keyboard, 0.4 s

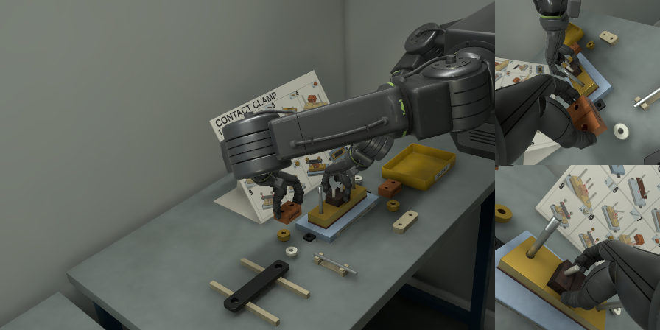R 144 767 1206, -2 100 3, -72 -3 69, 34, tips 13 15 105, 20 62 105, 6 62 105, -8 34 51, -17 33 47. L 13 712 1079, -2 100 -2, -69 -3 -72, 48, tips 12 -7 104, 20 -68 105, 5 -68 105, -9 -36 47, -18 -35 43. Base. Camera 832, -5 48 88, 99 11 0

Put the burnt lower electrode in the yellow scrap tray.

R> d14 r71 w10 x15 thumb 0 1 0 index 1 1 1 middle 0 0 1 ring 0 1 -3 little 0 0 -2 L> d58 r38 w55 x15
